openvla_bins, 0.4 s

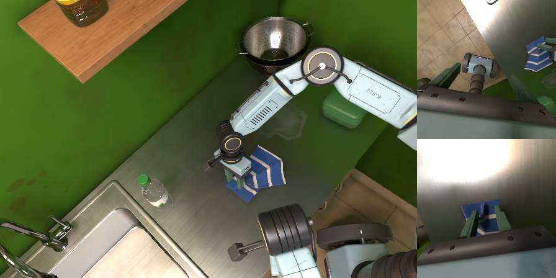R 87 139 1032, 13 71 69, -69 -44 58, 36. L 152 243 677, 16 49 86, -1 -87 50, 110. Camera 1910, -16 -49 -86

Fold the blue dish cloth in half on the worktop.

143 114 100 142 140 145 65 128 128 128 128 128 128 255
